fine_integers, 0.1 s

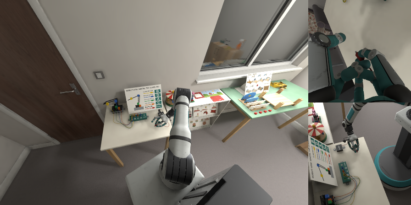R 501 -186 46, 14 76 -63, -50 -49 -71, 47, tips 0 -61 146, 10 -6 147, -12 -18 91, -9 7 147, 14 5 119. Base. Camera 12 142 966, 60 -37 -71, -52 -85 0
50088,-18578,4621,-21562,6672,1262,4664,0,-6095,14645,965,-594,14686,-1233,-1774,9144,-875,732,14694,1364,485,11851,0,0,0

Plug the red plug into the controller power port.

51005,-18363,5268,-22553,5434,700,3210,0,-6109,14644,-293,227,13817,-1200,-1664,9374,351,-241,13802,1589,557,11517,3,14,0
